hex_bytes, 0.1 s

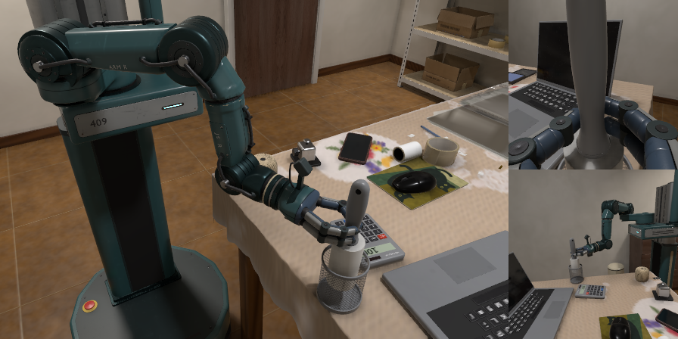R 157 426 455, 82 9 -56, -56 0 -83, 11, tips 0 -13 121, 10 11 122, -10 12 122. Camera 596, 0 56 83, 100 0 0

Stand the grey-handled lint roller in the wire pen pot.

7937FF805800800800FFF800800800800800800800800800
